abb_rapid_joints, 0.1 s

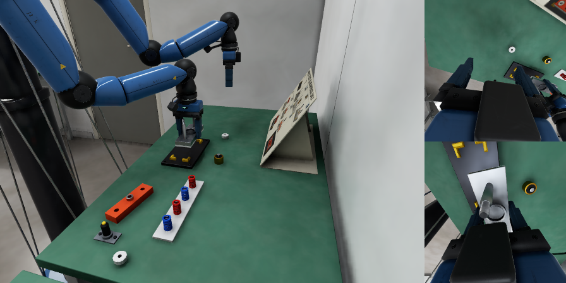R joints -41 13 84 0 -96 -38, 407 71 108, 0 0 -100, 98 -19 0, 56. L joints 14 23 91 0 -114 -14, 544 333 230, 0 0 -100, 0 -100 0, 94. Torso joints 815. Base. Camera 556 -762 512, -7 88 -46, 100 7 -3
T_ROB_R: MoveAbsJ [-41.4,12.5,83.8,-0.3,-96.3,-37.6], vmax, fine, tool0;
T_ROB_R: g_MoveTo 55.9;
T_ROB_L: MoveAbsJ [14.2,22.6,91.4,0.0,-114.0,-14.2], vmax, fine, tool0;
T_ROB_L: g_MoveTo 94.0;
Set_torso [815.2];
Set_base [0.0,0.0,0.0];

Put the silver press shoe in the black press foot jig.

T_ROB_R: MoveAbsJ [-45.4,13.8,79.8,0.2,-93.5,-32.5], vmax, fine, tool0;
T_ROB_R: g_MoveTo 45.9;
T_ROB_L: MoveAbsJ [14.2,22.5,91.5,0.0,-114.0,-14.2], vmax, fine, tool0;
Set_base [-0.1,-0.1,0.0];
